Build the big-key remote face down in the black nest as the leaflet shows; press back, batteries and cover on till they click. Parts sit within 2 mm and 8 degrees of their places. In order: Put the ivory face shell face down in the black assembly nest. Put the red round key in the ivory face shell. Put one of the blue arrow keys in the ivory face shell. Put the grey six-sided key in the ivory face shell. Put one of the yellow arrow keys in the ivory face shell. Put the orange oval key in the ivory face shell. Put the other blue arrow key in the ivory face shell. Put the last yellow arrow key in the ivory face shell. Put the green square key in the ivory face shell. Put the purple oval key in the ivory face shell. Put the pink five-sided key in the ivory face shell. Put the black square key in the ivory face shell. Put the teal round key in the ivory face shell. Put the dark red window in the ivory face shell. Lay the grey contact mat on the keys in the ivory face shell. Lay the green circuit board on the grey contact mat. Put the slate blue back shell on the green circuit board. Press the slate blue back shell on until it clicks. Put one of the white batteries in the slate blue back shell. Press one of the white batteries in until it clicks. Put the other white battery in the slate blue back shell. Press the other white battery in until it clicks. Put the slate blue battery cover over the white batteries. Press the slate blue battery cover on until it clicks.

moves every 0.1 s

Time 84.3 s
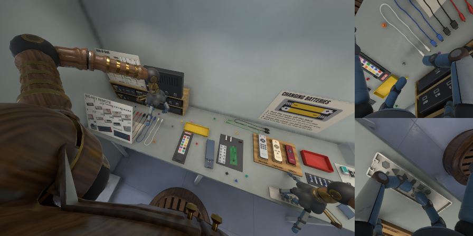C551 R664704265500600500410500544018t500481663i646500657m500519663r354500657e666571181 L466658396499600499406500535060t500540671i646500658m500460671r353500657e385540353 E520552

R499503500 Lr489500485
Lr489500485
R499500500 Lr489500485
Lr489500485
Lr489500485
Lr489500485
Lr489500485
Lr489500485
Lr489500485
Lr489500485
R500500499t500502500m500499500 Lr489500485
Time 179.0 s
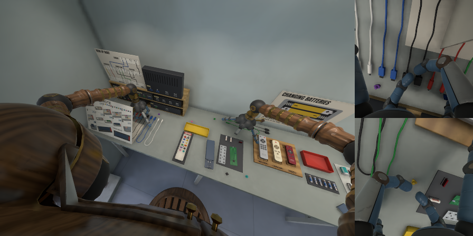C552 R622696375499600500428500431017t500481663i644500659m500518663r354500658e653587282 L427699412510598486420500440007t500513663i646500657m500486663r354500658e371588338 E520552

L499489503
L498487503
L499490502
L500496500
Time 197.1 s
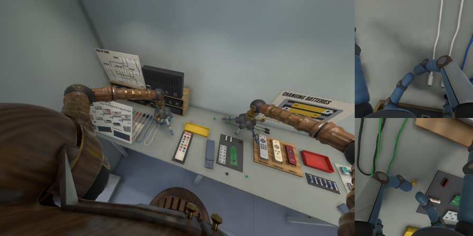C552 R622696375499600500428500431017t500481663i644500659m500518663r354500658e653586282 L476699395508599485411501454007t500513663i646500657m500487663r356500659e389588353 E520552

L500499494
L501499495
L501499496
hold
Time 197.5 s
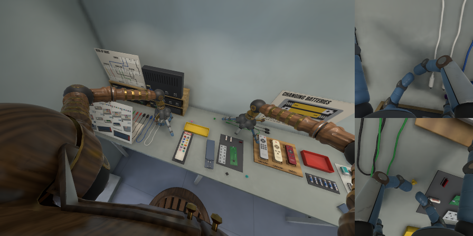C552 R622696375499600500428500431017t500481663i644500659m500518663r354500658e653586282 L476699393508599485411500454007t500513663i646500657m500487663r356500659e388588353 E520552

hold
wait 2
L499499500500500501500
L498500500
L498500497
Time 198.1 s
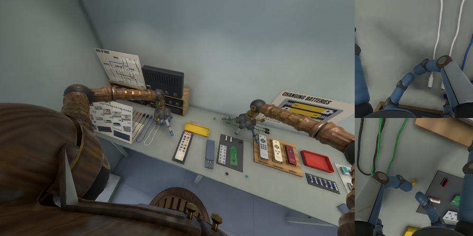C552 R622696375499600500428500431017t500481663i644500659m500518663r354500658e653586282 L475699393507599485411500454007t500513663i646500657m500487663r356500659e388588353 E520552

L499499494e502498501
L500499493
L501499493
L501500493
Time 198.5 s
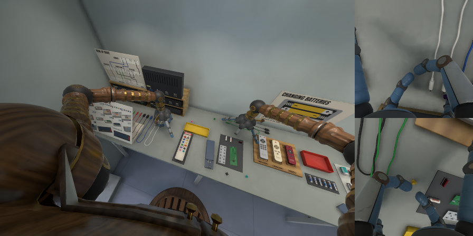C552 R622697375499600500428500431017t500481663i644500659m500518663r354500658e653587282 L476700391508599485411500454007t500513663i646500657m500487663r356500659e388588353 E520552

L500499494
L500499495
hold
L500499498
hold
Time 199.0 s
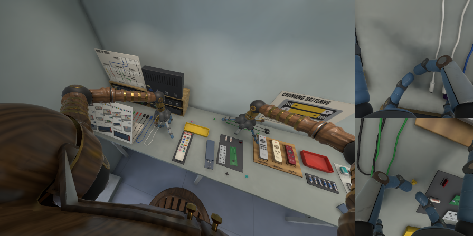C552 R622697375499600500428500431017t500481663i644500659m500518663r354500658e653587282 L476700389508599485411500454007t500513663i646500657m500487663r356500659e387588352 E520552

L500496500
L500492502
L499488504
L499488504
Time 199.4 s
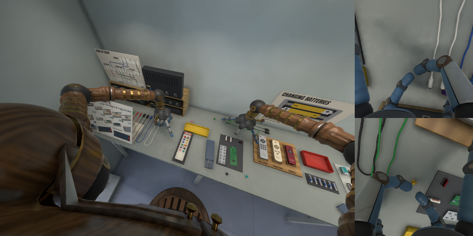C552 R622697375499600500428500431017t500481663i644500659m500518663r354500658e653587282 L475696391507599485411500454007t500513663i646500657m500487663r356500659e387586352 E520552

L500492502
hold
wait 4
L500499498
hold
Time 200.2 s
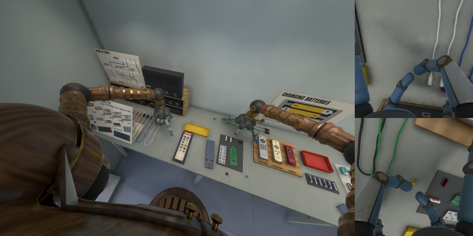C552 R622697375499600500428500431017t500481663i644500659m500518663r354500658e653587282 L475695391508599485411500454007t500513663i646500657m500487663r356500659e387585352 E520552

hold
hold
L499498501500496500500
L497496503501493501500
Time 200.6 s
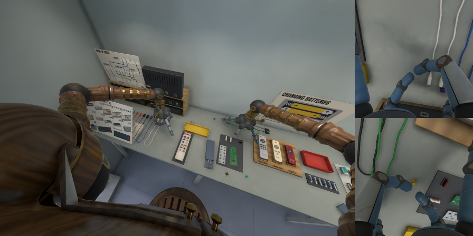C552 R622697375499600500428500431017t500481663i644500659m500518663r354500658e653587282 L475695392508599485413499450007t500513663i646500657m500487663r356500659e386585352 E520552

L495496505501490502500e501496502
L493496507501488502500
L492496509502486503500
L492496510502484503500
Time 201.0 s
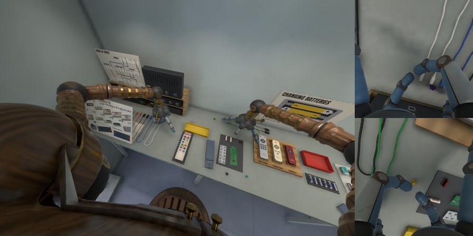C552 R622696375499600500428500431017t500481663i644500659m500518663r354500658e653586282 L472693395507599489425497434007t500513663i646500657m500487663r356500659e385583352 E520552

L492496511502484503500
L492497511503484503500
L492498510503484503500e502497502
L492498510502484502500
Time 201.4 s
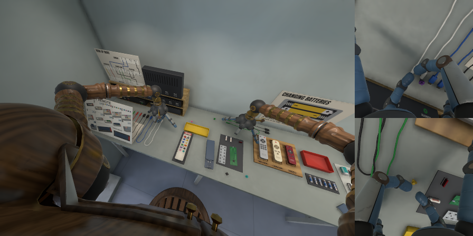C552 R622696375499600500428500431017t500481663i644500659m500518663r354500658e653587282 L468693401504600493443497418007t500513663i646500657m500487663r356500659e384583352 E520552

L493499511502484502500
L493500511501484502500
L492501511501485502500
L492501512502484502500e504502503
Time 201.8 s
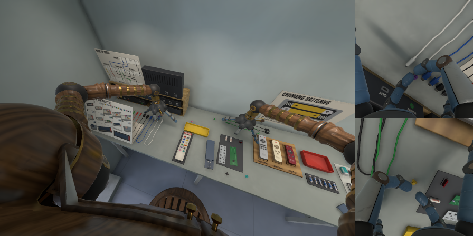C552 R622696375499600500428500431017t500481663i644500659m500518663r354500658e653586282 L465693406503600496465497406007t500513663i646500657m500487663r356500659e384583351 E520552

L492501512502484502500e504502503
L493501512501484501500e505504503
L493503511501484501500e506505503
L493504511501485502500
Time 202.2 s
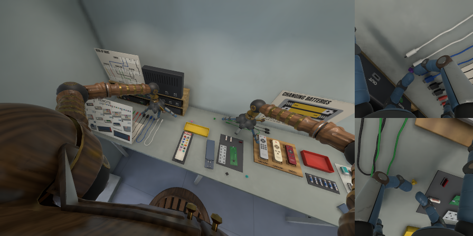C552 R622696375499600500428500431017t500481663i644500659m500518663r354500658e653586282 L461694412502600498490498401007t500513663i646500657m500487663r356500659e385584352 E520552

L494503510502486502500
L495502509502488501500
L496502506501491501500
L497501504501494501500
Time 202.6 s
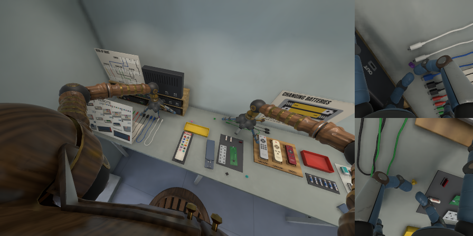C552 R622696375499600500428500431017t500481663i644500659m500518663r354500658e653586282 L459696416500600499507499400007t500513663i646500657m500487663r356500659e386585352 E520552

L499500502501497500500
L500499500500499500500
hold
hold
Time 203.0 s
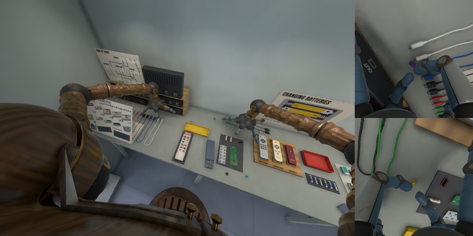C552 R622696375499600500428500431017t500481663i644500659m500518663r354500658e653586282 L459696417500600499508499400007t500513663i646500657m500487663r356500659e386586352 E520552

R500502499
R500506499500500499500
R500508499
R500507499
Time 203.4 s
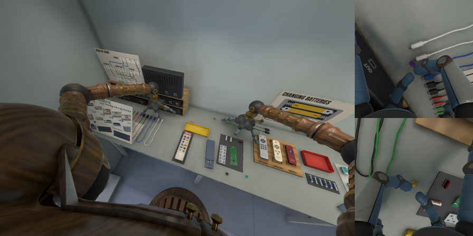C552 R622699375500600500428500431017t500481663i644500659m500518663r354500658e652588282 L459696417500600499508499400007t500513663i646500657m500487663r356500659e386586352 E520552

R500507498
R500507498
R500507499
R500506499
